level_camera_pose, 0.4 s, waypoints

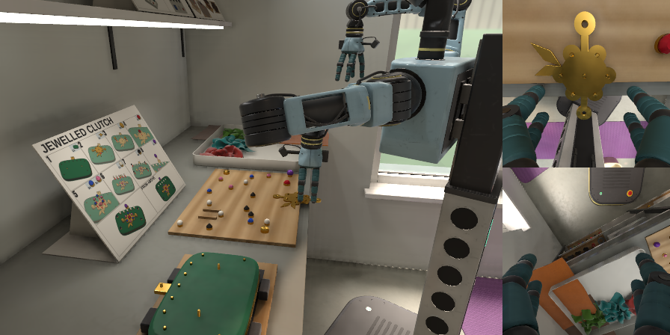R 363 149 1308, 0 100 0, -62 0 -78, 112, tips 19 -66 131, 19 66 131, -19 66 131, -19 -66 131. L 169 433 933, -1 100 0, 20 0 98, 95, tips 19 55 132, 19 -56 132, -19 -56 131, -19 57 132. Base. Camera 476, 0 36 93, 100 0 0
R591537577500600500438500422112t500500500i500500500m500500500r500500500 L542608483499600500520500598095t500500500i500500500m500500500r500500500 B500500500

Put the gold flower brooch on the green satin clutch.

L542610483499600500520500598073t500489500i500511500m500511500r500491500
